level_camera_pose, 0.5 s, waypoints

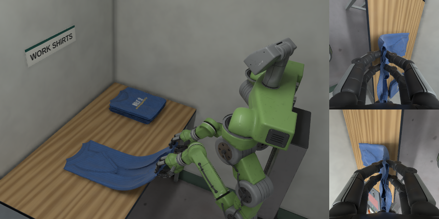R 153 1155 1249, -59 77 25, 70 64 -31, 0, tips 18 -5 147, 18 11 148, -18 7 148, -18 -9 147. L 78 1155 1075, -59 76 26, -70 -65 31, 0, tips 19 5 148, 18 -10 148, -18 -11 148, -18 5 147. Base. Camera 2195, 5 59 80, 100 -9 0
R538789562441577525570564469000t500500500i500500500m500500500r500500500 L519789519441576526430435531000t500500500i500500500m500500500r500500500 B500500500

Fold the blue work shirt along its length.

R538781562447581523575558467000t500533477i500455467m500455464r500543468 L519781519447581524425442533000t500466476i500547465m500544467r500457465
